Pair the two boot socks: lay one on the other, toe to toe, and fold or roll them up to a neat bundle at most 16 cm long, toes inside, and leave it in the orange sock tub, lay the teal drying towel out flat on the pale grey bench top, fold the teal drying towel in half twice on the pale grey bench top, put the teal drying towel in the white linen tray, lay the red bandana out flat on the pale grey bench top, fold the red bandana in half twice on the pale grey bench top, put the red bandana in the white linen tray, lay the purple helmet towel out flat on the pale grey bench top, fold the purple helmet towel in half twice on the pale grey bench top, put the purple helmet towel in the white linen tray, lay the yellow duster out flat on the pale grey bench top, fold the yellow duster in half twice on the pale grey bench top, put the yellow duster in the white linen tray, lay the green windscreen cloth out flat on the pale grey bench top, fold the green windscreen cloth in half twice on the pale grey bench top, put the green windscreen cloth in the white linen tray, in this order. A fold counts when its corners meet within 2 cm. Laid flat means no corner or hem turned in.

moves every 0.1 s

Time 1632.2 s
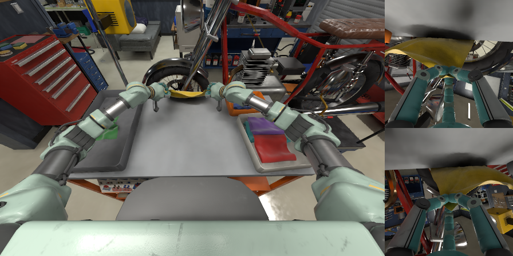C552 R523619408463554576419441502000t500493646i507502645m491506647e591585310 L460618407535554577419559496001t500507646i507497645m491495646e399592304 E500552

R501509455492501499500 L502509455492499501500
R501508455491501499500 L501510455491499501500
R501508455491501499500 L501509455491499501500
R500509455491501499500 L501509454491499501500
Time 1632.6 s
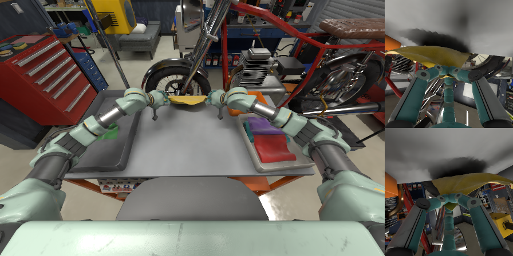C552 R523622395464560571419442508000t500493646i507502645m491506647e597586306 L460621395534560573419557490001t500507646i507497645m491495646e393594299 E500552

R500509454491501499500 L500508454491499501500
R500508454491501499500 L501508453490499500500
R501507453490500499500 L501508454490499501500
R501507454490500498500e511495494 L502508455490500500500
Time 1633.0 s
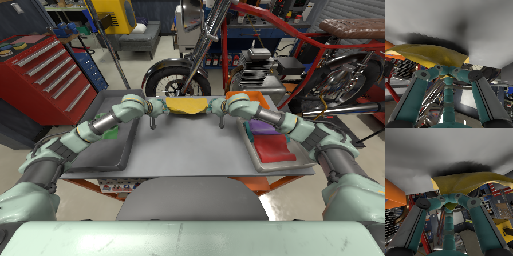C552 R523625381466567566418444514000t500493646i507502645m491506647e602587302 L460625380533567566419556484001t500507646i507497645m491495646e388594294 E500552

R501507455490500498500 L501508456490500501500
R501507456490501499500 L501509456490500501500
R501509455490501499500 L501509456490499501500
R501510455490501499500 L501509456490499501500
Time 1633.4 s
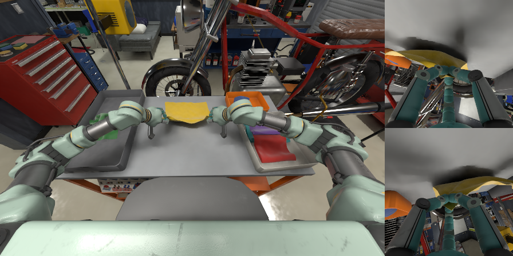C552 R523629364467575557418448522000t500493646i507502645m491506647e605586300 L461629364531575558418552477001t500507646i507497645m491495646e384594291 E500552

R501509455491501499500 L501509456491499501500
R501508456491501499500 L502510455491500501500
R501509455491500498500 L502510455491500501500
R501510456492500498500 L502509455492499501500
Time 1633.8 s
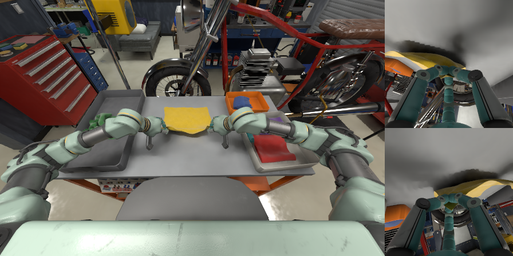C552 R524632350468581549417451528000t500493646i507502645m491506647e608587297 L461632350530581550418549471001t500507646i507497645m491495646e381594288 E500552

R501511455492500498500 L502510455492499501500
R501512456492501498500 L502511454492499501500
R501512456492501499500 L502511455492499501500
R501512456492501499500 L502511455492500501500
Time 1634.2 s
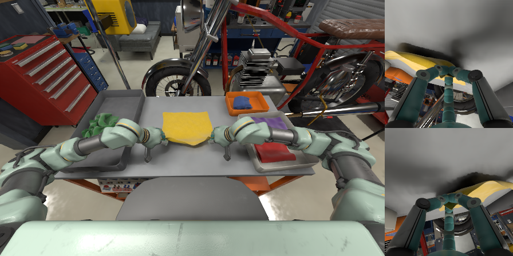C552 R524636336470586542417455532000t500493646i507502645m491506647e609588295 L461636335529586543418545465001t500507646i507497645m491495646e379595285 E500552

R500512455492500499500 L502511456492500501500
R500511455492500498500 L502511455491500502500
R501511455490500498500 L502512455490499502500
R501511456489501498500 L502511457489499502500
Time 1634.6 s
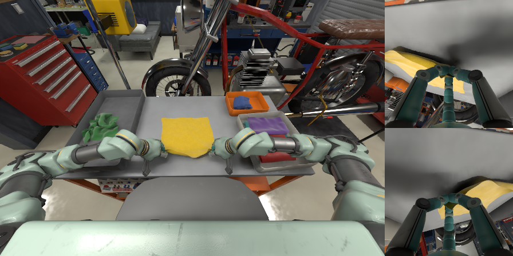C552 R524641321472590534416460536000t500493646i507502645m491506647e610591294 L462640321527590535417540461001t500507646i507497645m491495646e379596283 E500552

R501509463490501498500 L502510464490500501500
R500507472492500498500 L501508472492500501500
R500504483495500499500 L500505483
hold
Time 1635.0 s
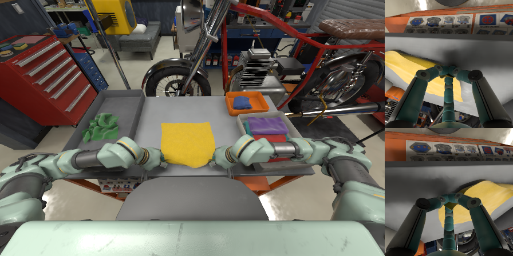C552 R524644311474593525416465541000t500493646i507502645m491506647e609592293 L462644311526593526417535457001t500507646i507497645m491495646e379598282 E500552

hold
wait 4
R500498500
hold
R500499500
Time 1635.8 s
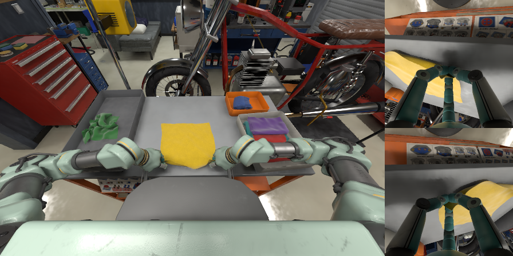C552 R524644311474593525416465541000t500493646i507502645m491506647e609592293 L462644310526593526417535457001t500507646i507497645m491495646e379598282 E500552

hold
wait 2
R500501495503494504500 L496501495502506496500
R500503492505488508500 L493503491505512492500
R501505489508484511500 L489505488507516489500
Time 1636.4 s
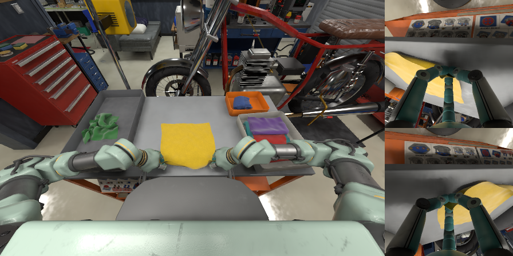C552 R524645310470592525415462536000t500493646i507502645m491506647e611593290 L461645309530592526416538462001t500507646i507497645m491495646e376597277 E500552

R501505488508483512500 L489504488509517489500
R501503491506487509500 L491502492507513492500
hold
L498500499502503498500
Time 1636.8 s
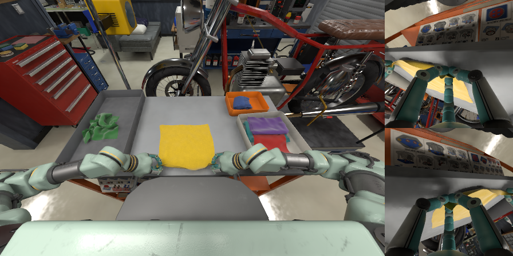C552 R524646308456586525415451520000t500493646i507502645m491506647e618594282 L459646307543586527416549478001t500507646i507497645m491495646e368593267 E500552

hold
hold
hold
R500499498501500500500
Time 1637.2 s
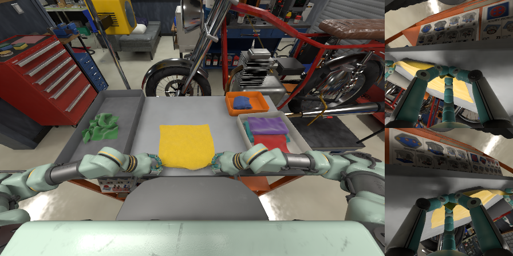C552 R524646307456586525415451519000t500493646i507502645m491506647e619594281 L459646307544586527416550479001t500507646i507497645m491495646e367593265 E500552

hold
L501499498
hold
hold
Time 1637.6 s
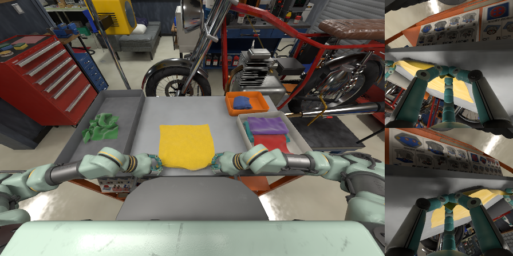C552 R524646307456586526415450519000t500493646i507502645m491506647e619594281 L459646307544586527416550479001t500507646i507497645m491495646e367593266 E500552

hold
Rt500495501i503504502m499500500 Lt500505500i504497501m498499500
Rt500485501i512510502m491505500 Lt500516501i512492502m490495500
Rt500479500i517513501m486507499 Lt500520500i516489501m486492500
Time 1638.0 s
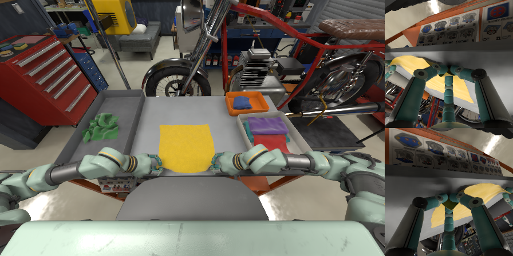C552 R524646307456586526415450519013t500485647i512507647m488507646e619594281 L459646307544586527416550479015t500516646i513493646m487492646e367593266 E500552

Rt500486500i512508501m489506500 Lt500512500i511493500m490494500
Rt500496500i505503500m495503500 Lt500503500i504498500m496497500
Ri500499500
hold
Rt500501500 Lt500499500
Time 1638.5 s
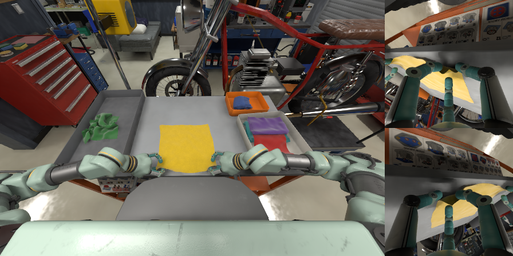C552 R524646307456586526415450519030t500477647i520511647m480512646e619594281 L459646307544586527416550479030t500523646i520489646m480489646e367593266 E500552

Lm500501500
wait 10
L500499500
hold
hold
hold
R504498495498500500500 L497498496498500499500
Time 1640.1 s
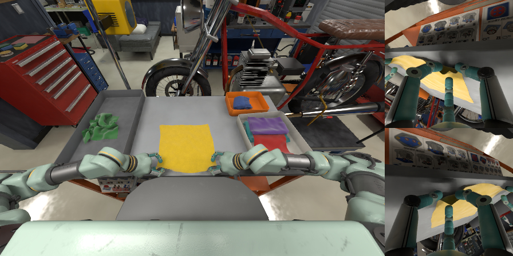C552 R524646307456586526415451519030t500477647i520511647m480512646e619594281 L459646307544586527416550479030t500523646i520489646m480489646e367593266 E500552

R508497492496500501500 L493497492496500499500
R514495490492501501500 L487494489492499499500
R517492491489503500500 L483490488489497500500
R519487495486506497500 L482486491486494502500
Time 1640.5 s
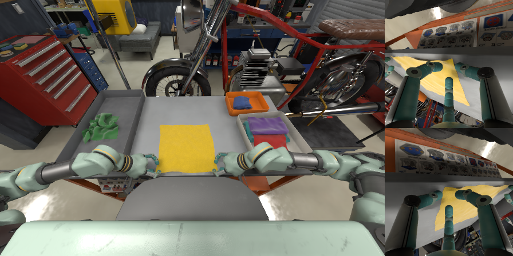C552 R527645305455587520416451523030t500477647i520511647m480512646e622590279 L455645304544587521416549475030t500523646i520489646m480489646e364589264 E500552

R518482499485509495500 L483482496485491504500
R516478503485510494500 L485479502484489506500
R513476505486511494500 L487477505485489506500
R510478505488509495500 L490478506488492505500
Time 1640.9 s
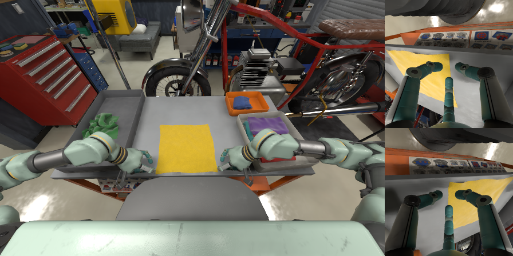C552 R533639305462592510417461539030t500477647i520511647m480512646e623582283 L450639304538592511418539458030t500523646i520489646m480489646e363582268 E500552

R506483503492506496500 L494482505492494503500
R503489501495503497500 L497488503
hold
hold
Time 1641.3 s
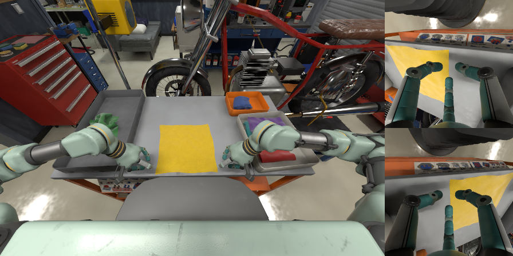C552 R535635306466594504418468547030t500477647i520511647m480512646e622578286 L448635305535594506419533451030t500523646i520489646m480489646e364579271 E500552

R501499499500500500500 L500499499
hold
hold
R500499499
hold
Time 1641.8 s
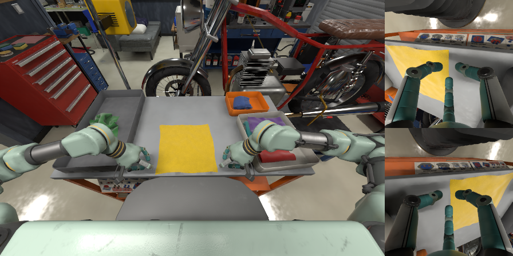C552 R535635306466594505418468547030t500477647i520511647m480512646e623578286 L448635305535594506419533451030t500523646i520489646m480489646e364579272 E500552

hold
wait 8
R493499502500500497500t500491500i507504500m493504501 L506499502499500503500t500509500i508495500m493495500
R485499505499500494500t500483500i514509500m485508501 L512500505498500507500t500517500i515491500m485491500
R474500509498500489500t500483500i515509500m485508500 L522501509497500511500t500517500i515491500m485491500
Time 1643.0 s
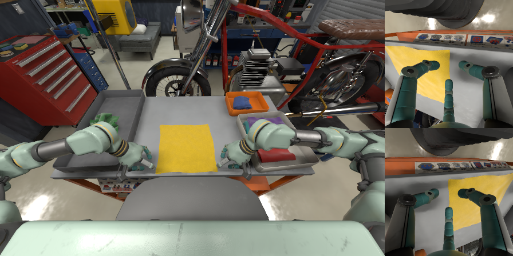C552 R532635307469595504417471547051t500466647i528516647m471516647e620578290 L450635306531595505418529451051t500534647i529483647m471484646e365580275 E500552

R467502512497501485500 L529502513496500515500
R462505513497501483500 L534504514496500517500
R461508512497501483500 L536507514497499518500
R464513510498500484500 L535513512498499516500
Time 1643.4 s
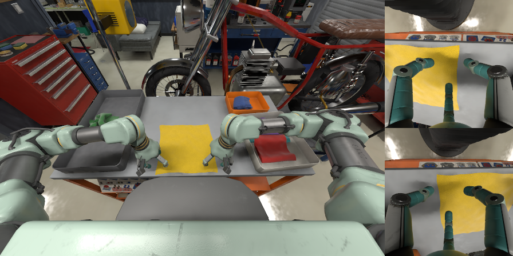C552 R521637311487599500413488549067t500459647i536521647m464520646e601576307 L460637310513599501415512449067t500541646i536479647m464479646e381583294 E500552

R468518507499500486500 L533518509500500514500
R476519505500500489500 L526519506500500511500e544511528
R483516503501500492500 L519516503500500508500e532511518
R491510501 L511510501
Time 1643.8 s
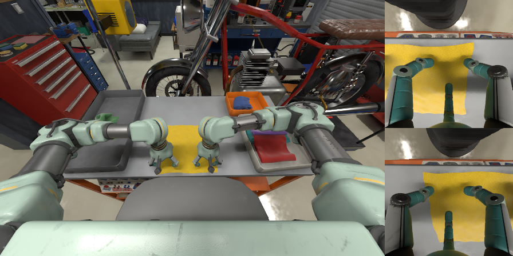C552 R513644313499600500413499548067t500459647i536521647m464520646e584576316 L468644313501600500414501449067t500541646i536479647m464479646e396586306 E500552

hold
hold
hold
hold
R500502499 L500502499
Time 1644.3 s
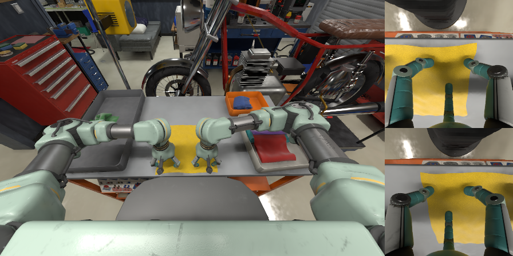C552 R513644313500600500412500548067t500459647i536521647m464520646e581577317 L468644313500600500414500449067t500541646i536479647m464479646e399586307 E500552

R500505500 L500505499
R500508500 L500508499
R501508499 L500509499
R501509499 L500509499
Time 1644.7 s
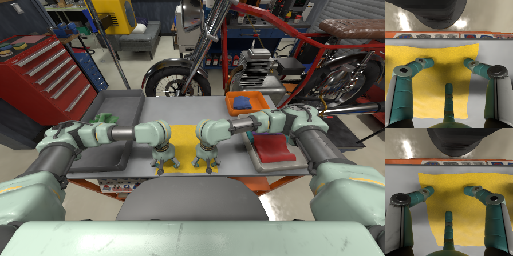C552 R513647313500600500412500548067t500459647i536521647m464520646e581579317 L468647313500600500414500449067t500541646i536479647m464479646e399588306 E500552

R501508499 L500508499
R500506499
hold
hold
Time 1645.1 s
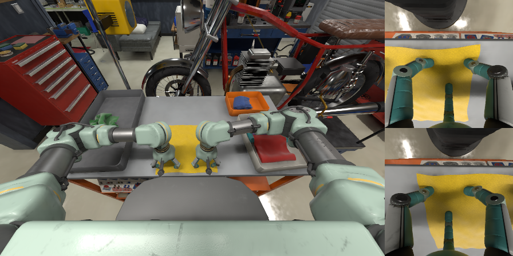C552 R513649313500600500412500548067t500458647i536521646m464520646e582580316 L468649313501600500414500449067t500541646i536479646m464479646e398590306 E500552

hold
R500501496 L500500497
R500501494m500501501 L500500494
R499501490 L499500490m500500501
R498501486i501500501 L498500488
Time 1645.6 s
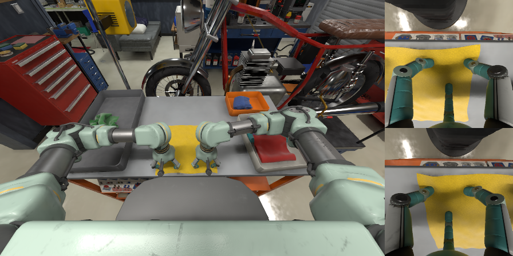C552 R513649312500600501413500548067t500459647i535521646m463521647e581580316 L468649312501600500414501449067t500541646i535479646m464479646e398590305 E500552

R497501484 L498500486m501500501
R497501483 L498501486
R498501483i502500501m502500500 L498500485m501501500
R499501484 L497500486m501501500
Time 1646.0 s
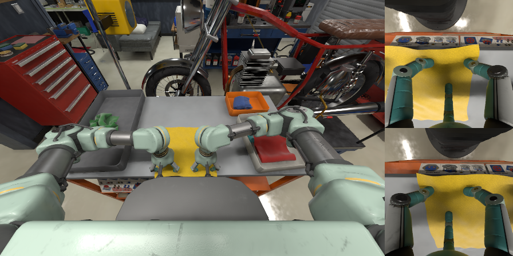C552 R512649309500600501412499548067t500459647i534521646m463521647e580581317 L468649309501600501414501449067t500541646i536479646m464479647e397590305 E500552

R499501486 L497500487
R499501489i503500501 L498500490m501501500
hold
Rm501499500
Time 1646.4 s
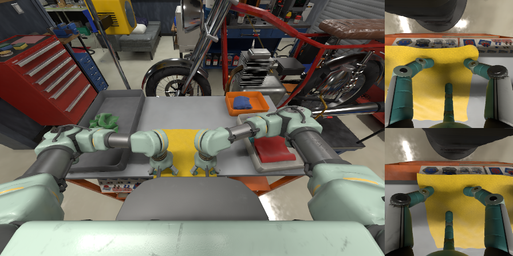C552 R511649305500600501413499548066t500459647i535520647m464521647e579581317 L467649305501600500414501449067t500541646i536479646m464479647e397590304 E500552

R501501497i503500501 Lm501501500
Ri504500501
hold
hold
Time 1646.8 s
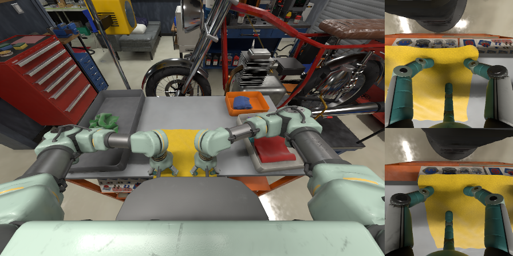C552 R511649304499600501412499548066t500459647i535520647m465521647e579581317 L467649305501600500414501449066t500541646i536479646m465479646e397590304 E500552

hold
R502493499500499502500t500497500i506502500m497501500 L498492500500500498500t500504501i504499501m497499501
R504484500500498504500t500489500i515507500m489506500e515496496 L496483500500500495500t500513500i512494500m489495500
R509476502500497510500i514508499m488506500 L491475500500501490500i511494500m488494500
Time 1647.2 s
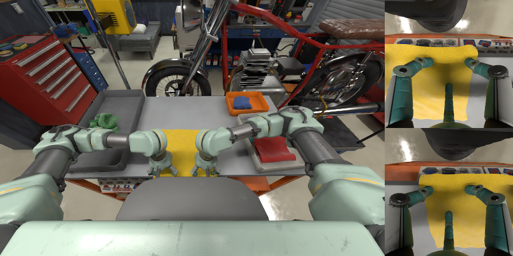C552 R511647304498600500412498548075t500455647i541522647m462522647e581581316 L466647305502600500414502449074t500546647i539478647m462478647e395589303 E500552

R514472501500496515500i506504500m492504500 L487472498500502484500t500507500i506496500m492495500
R520475499499496520500i499501500 L480474496501503480500t500501500m497498500e448497454
R524479497500497522500 L477478494501503478500e444498442
R527484495500497523500 L474482493501504478500m501500500
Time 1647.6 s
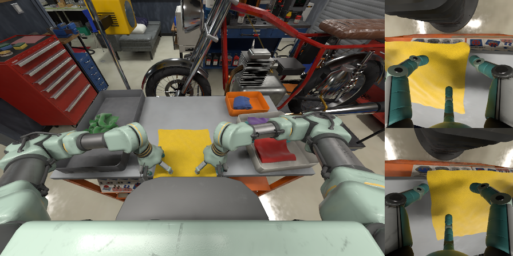C552 R516639304479598499412481544090t500448647i547527647m454526647e598581308 L461639304522598500415519451090t500553647i546474647m454474647e380587291 E500552

R529487494500498522500 L473486493501504478500
R528490492500497522500 L475490492502504477500
R525493491500497522500 L477493492502504477500
R519495489504496521500 L482495491506505479500
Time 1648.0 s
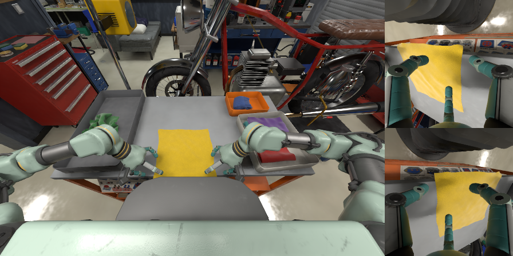C552 R524636303455589498418460542089t500448647i546526647m454526647e618583289 L454636302545589499420540455089t500552647i545474647m455474647e364583270 E500552

R514497489508495520500 L486497490509506481500
R510499487512494518500 L490499487513507483500
R508499485513493517500 L492500485514508484500
R508499483514492517500 L493500484515508484500
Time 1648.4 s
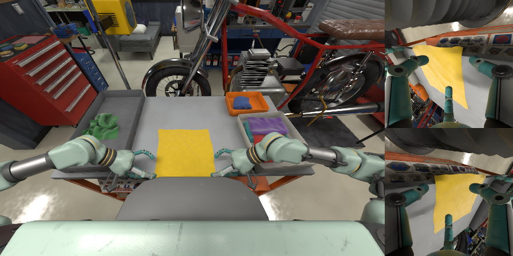C552 R528636299438578503427440532089t500448647i546527647m454526647e629583272 L450635299563578505428560466089t500552647i545474647m455474647e357576255 E500552

R508499483514492517500 L494499484516508484500
R508500485515492517500 L495500485516507484500
R507501487515494516500 L496501487516506484500
R507508490513499515500 L496508490513501485500
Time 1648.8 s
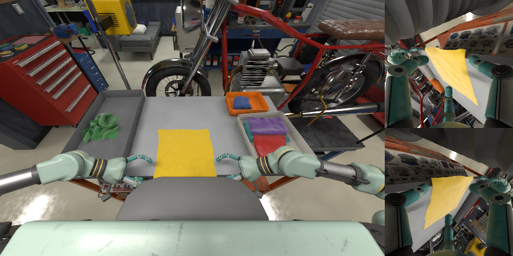C552 R529635295425566508436425517089t500448647i546527647m454526647e635581259 L449635295575566510437575482089t500552647i545474647m455474647e354570247 E500552

R506517493510506514500 L495517493511495486500
R504530497506511512500 L497530496507489488500
R499537499504514510500 L500538498505486491500
R494535501503513508500 L504537501503487493500
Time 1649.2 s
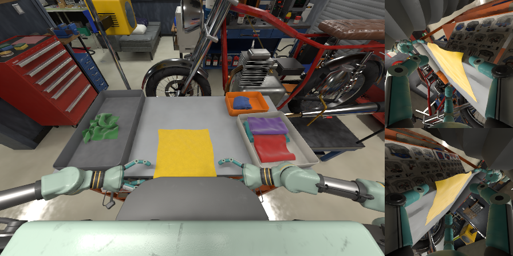C552 R531643294417552521450414512089t500448647i546527647m454526647e636583252 L448642293583550523451586486089t500552647i545474647m455474647e354574242 E500552

R491527502502510506500 L507528502502490496500
R493515502501506503500 L506516502502494498500
hold
L502501500
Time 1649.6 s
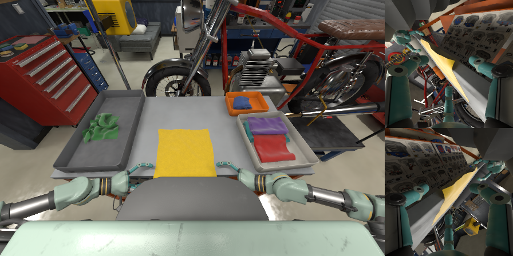C552 R528650295416547529456412515089t500448647i546527647m454526647e633592248 L450650295583547532456588484089t500552647i545474647m455474647e357583238 E500552

hold
hold
hold
R494501501 L505502501
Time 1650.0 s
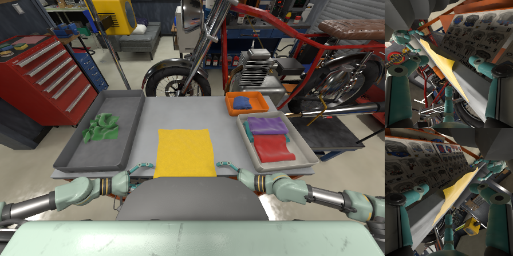C552 R528650295417547529455412515089t500448647i546527647m454526647e633592248 L450650295583547532456588484089t500552647i545474647m455474647e357583238 E500552

R488503503 L511504504
R482504505 L517505507
R479502507 L520503507
R478501507 L520502507
